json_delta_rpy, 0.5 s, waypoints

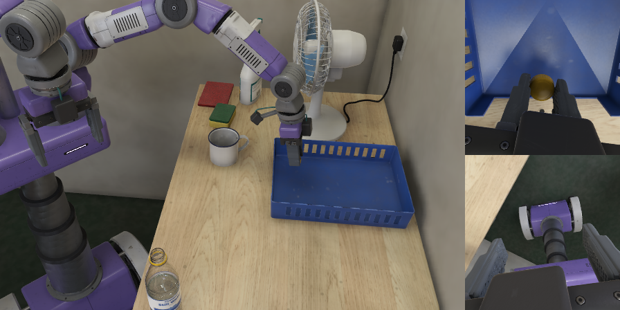R 429 8 360, 0 0 -100, 0 -100 0, 94. L 504 534 98, 14 10 -98, 58 -81 0, 30. Camera 1091 -158 872, -59 48 -65, 63 78 0

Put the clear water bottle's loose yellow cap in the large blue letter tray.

{"right": {"position": {"x": 0.2, "y": 0.1, "z": -0.1}}, "left": {"position": {"x": -8.8, "y": 44.0, "z": -67.4}, "rotation": {"roll": 0.1, "pitch": 0.0, "yaw": 2.0}, "grip": 0.22}}
